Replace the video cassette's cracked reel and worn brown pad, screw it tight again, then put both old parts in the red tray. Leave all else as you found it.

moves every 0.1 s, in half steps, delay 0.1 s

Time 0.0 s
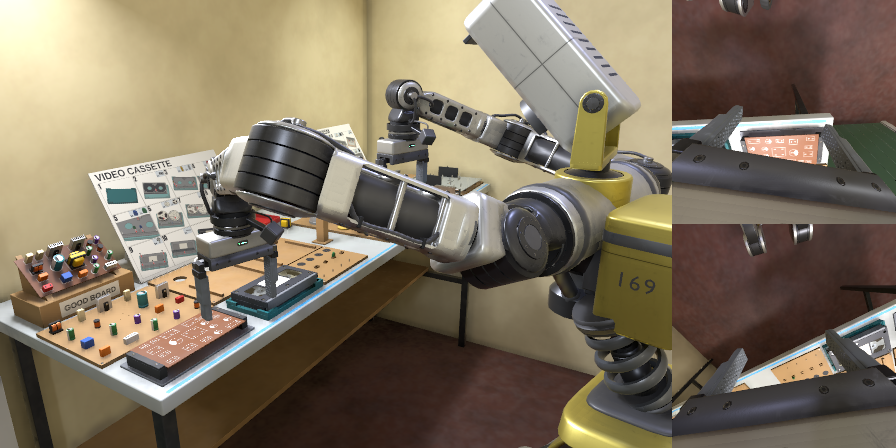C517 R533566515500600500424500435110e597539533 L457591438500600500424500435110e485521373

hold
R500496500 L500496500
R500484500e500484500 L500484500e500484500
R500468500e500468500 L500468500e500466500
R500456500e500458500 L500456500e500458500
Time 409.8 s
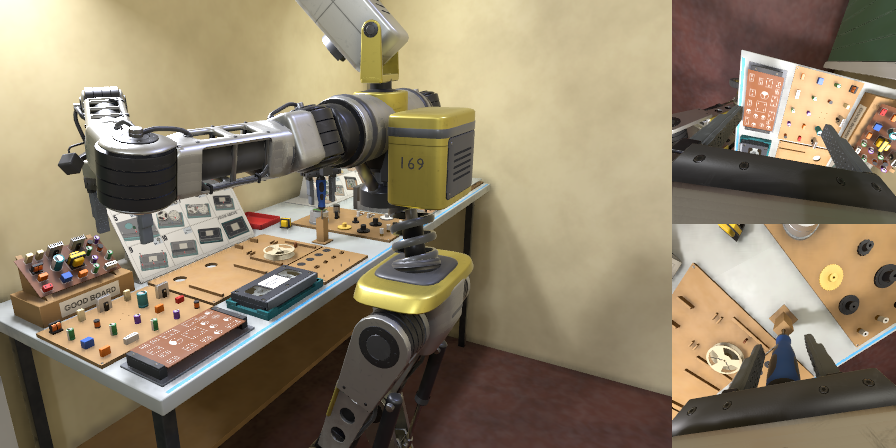C517 R487590609500600500589500546056e558533618 L406565455500600500416500554110e440525394

R500438498
R500426498
R500418498
R500422498
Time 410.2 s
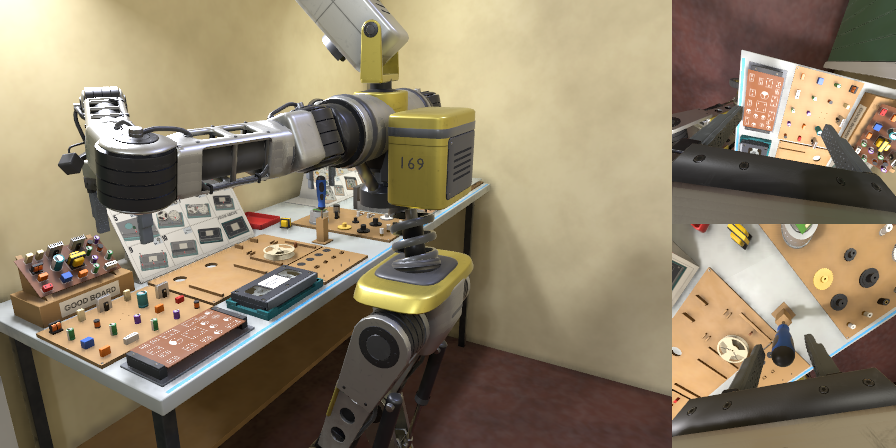C517 R487576608500600500589500546056e557529618 L406565455500600500416500554110e440525394

R500436500e494476503
R500454502
R500468502
R500484500
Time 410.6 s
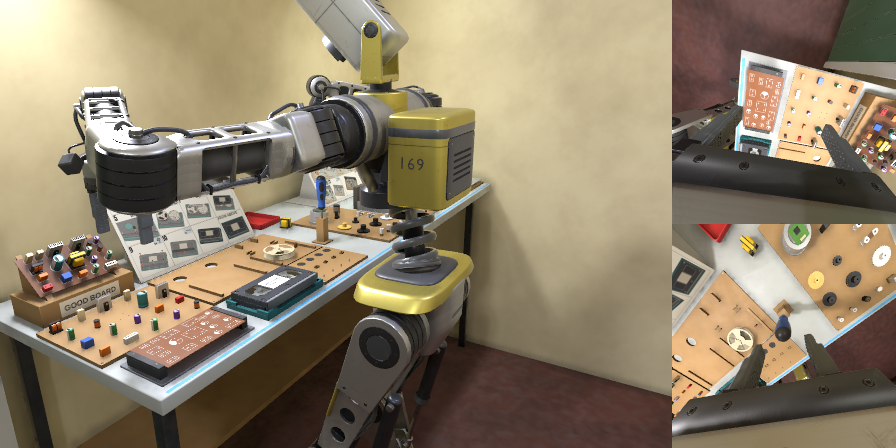C517 R487563608500600500589500546056e556525618 L406565455500600500416500554110e440525394

hold
hold
hold
B494500500
B488500500
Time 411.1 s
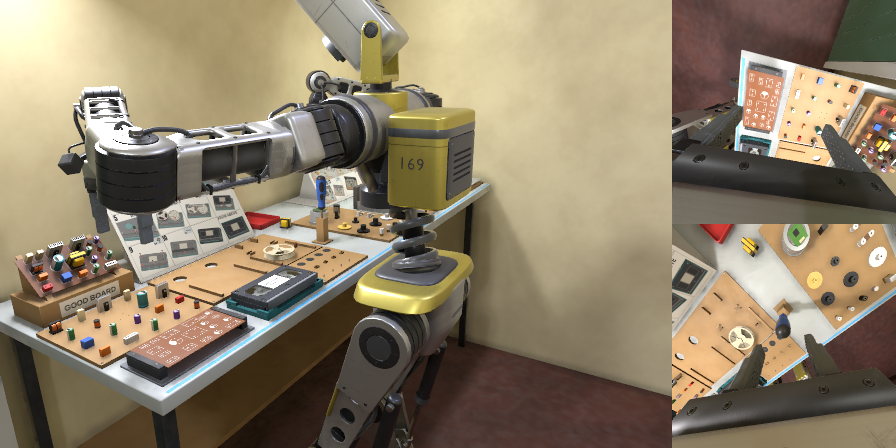C517 R487562608500600500589500546056e556525618 L406565455500600500416500554110e440525393

B487500500
B494500501
B499500505
B501500511
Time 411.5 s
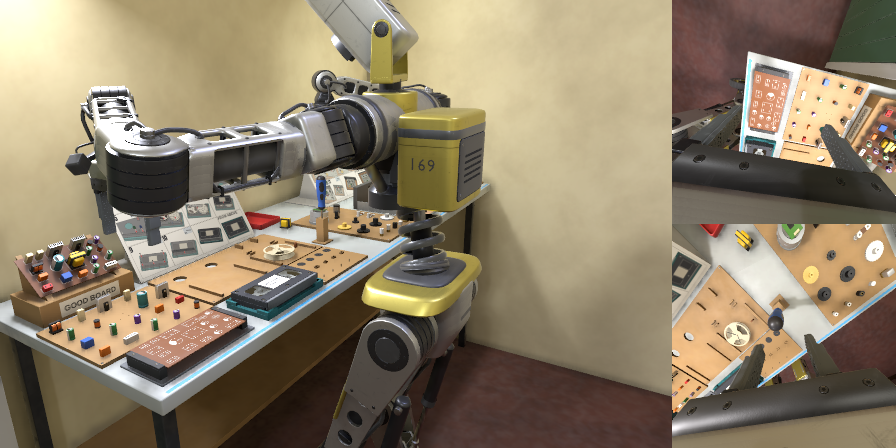C517 R490561606500600500589500546056e559525616 L410565453500600500416500554110e444525391

B501500518
B500500525
R498500500 B500500531
L500500498 B500500537
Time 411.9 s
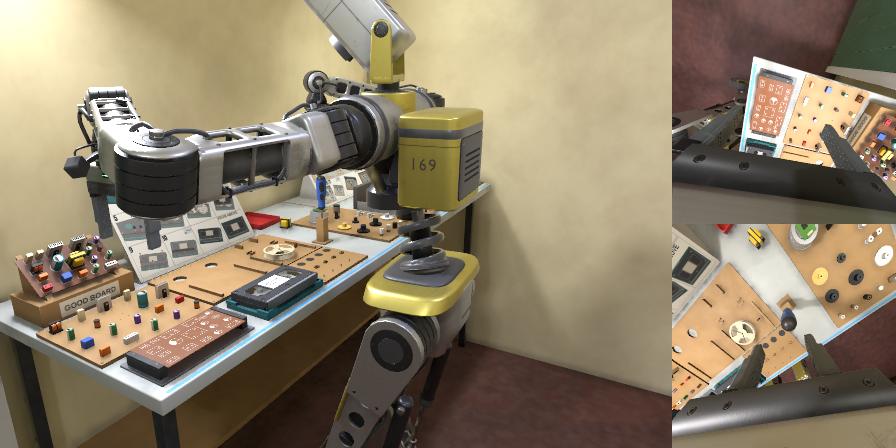C517 R483562603500600500585500552056e549525618 L412565445500600500413500549110e451525385

B500500543
B500500549
B500500554
B500500558
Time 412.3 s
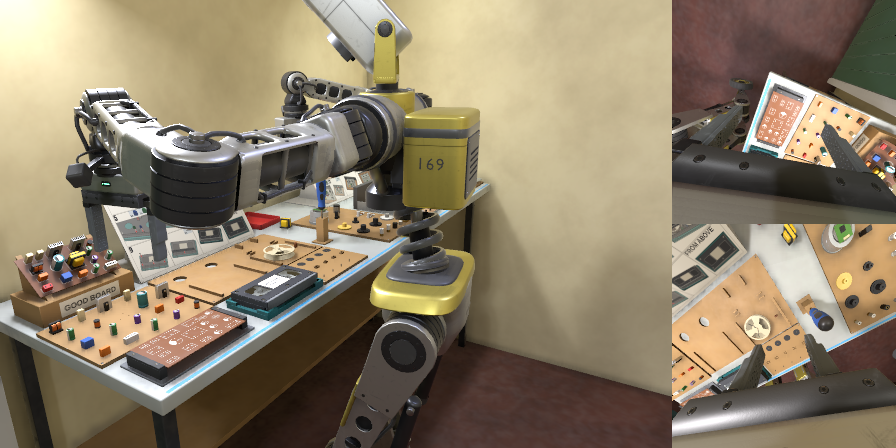C517 R467562595500600500577500563056e529525619 L419565429500600500407500536110e468525374

B500500563
R498500498 B500500567
L500500498 B500500571
B500500574
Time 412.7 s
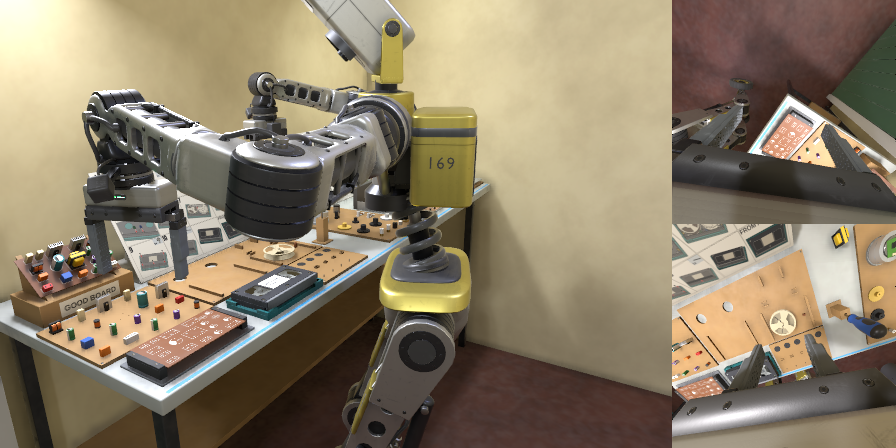C517 R447562580500600500563500578056e502525616 L433565407500600500401500517110e493525363

B500500577
B500500579
B500500580
B500500581
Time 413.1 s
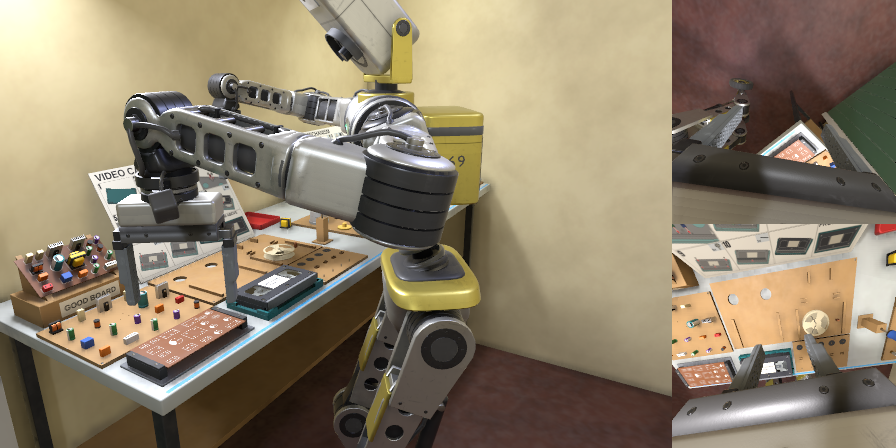C517 R427562557500600500543499590056e472525605 L456565386500600500400500493110e524525357

L502500500 B500500582
B500500583
B500500582
B500500581
